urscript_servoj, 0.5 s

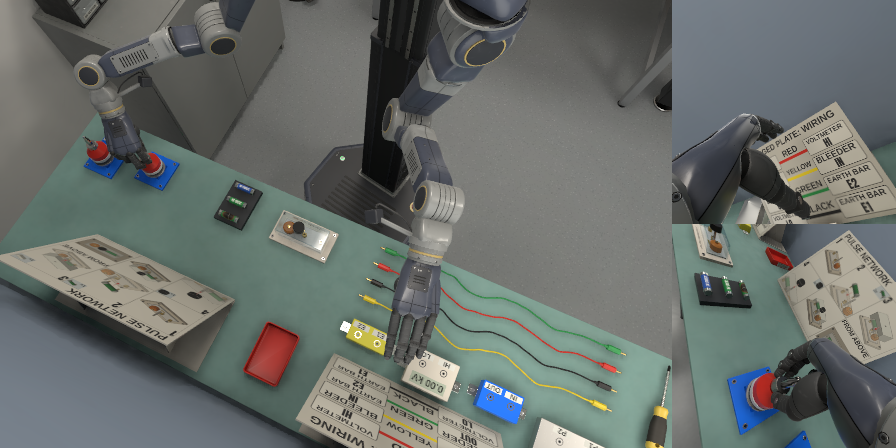R joints 42 37 -10 45 43 -83 -95, 500 -396 95, 0 0 -100, 58 81 0, 18, tips 15 30 124, 24 62 125, 6 64 125, -10 40 63, -21 39 57. L joints -42 15 76 115 5 -54 -20, 506 381 323, 46 19 -87, -80 -33 -50, 96, tips 15 12 123, 21 -106 124, 4 -106 125, -13 -107 122, -28 -104 102. Torso joints 760. Base. Camera 655 374 1181, -26 -22 -94, -60 80 -2
servoj([0.7414, 0.6444, -0.1706, 0.7840, 0.7521, -1.4510, -1.6592]) # right
rq_move(206) # right
set_thumb([0.015, 0.030, 0.124]) # right
set_index([0.024, 0.062, 0.125]) # right
set_middle([0.006, 0.064, 0.125]) # right
set_ring([-0.010, 0.040, 0.063]) # right
set_little([-0.021, 0.039, 0.057]) # right
servoj([-0.7354, 0.2599, 1.3207, 2.0074, 0.0863, -0.9389, -0.3567]) # left
rq_move(0) # left
set_thumb([0.015, 0.012, 0.123]) # left
set_index([0.021, -0.106, 0.124]) # left
set_middle([0.004, -0.106, 0.125]) # left
set_ring([-0.013, -0.107, 0.122]) # left
set_little([-0.028, -0.104, 0.102]) # left
set_torso([0.760])
set_base([0.000, 0.000, 0.0000])

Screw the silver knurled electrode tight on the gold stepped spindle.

servoj([0.5710, 0.2575, -0.0202, 1.3103, 0.3196, -0.9961, -0.5405]) # right
rq_move(246) # right
set_thumb([0.016, 0.042, 0.121]) # right
set_index([0.023, 0.056, 0.124]) # right
set_middle([0.006, 0.058, 0.123]) # right
set_ring([-0.010, 0.040, 0.058]) # right
set_little([-0.021, 0.040, 0.053]) # right
servoj([-0.7344, 0.2617, 1.3195, 2.0073, 0.0850, -0.9396, -0.3575]) # left
set_base([0.000, 0.000, -0.0003])
